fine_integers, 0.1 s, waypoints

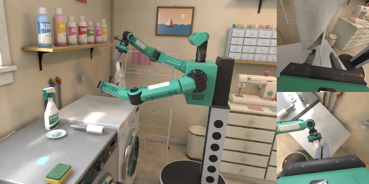R 715 -25 402, 37 26 -89, 80 -57 17, 4. L 684 -25 115, -41 -80 -44, -89 46 0, 50. Camera 148 1584 603, 22 -94 -27, -97 -24 4
71511,-2489,40241,-26442,-14344,-7134,384,68387,-2523,11516,10862,-17962,6799,5000

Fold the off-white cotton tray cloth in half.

71504,-2505,40261,-26485,-14129,-7113,630,68366,-2547,11509,10861,-17962,6801,2800
